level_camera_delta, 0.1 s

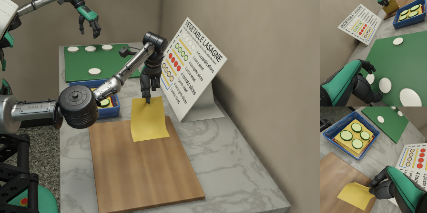R -4 652 972, 11 89 -44, -22 46 86, 0, tips 15 40 125, 24 48 125, 7 48 126, -10 43 56, -22 42 51. L -319 668 1567, 0 100 0, -89 0 45, 63, tips 15 -8 124, 24 -86 126, 6 -85 125, -10 -40 66, -22 -39 59. Base. Camera 771, 4 57 82, 100 -6 0

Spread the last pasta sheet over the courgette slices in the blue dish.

R501468493503500501500t504531485i495485493m497486492r499500500l500500500 L500500500500500500501t500500500i500500500m500500500r500500500l500500500 B500500500
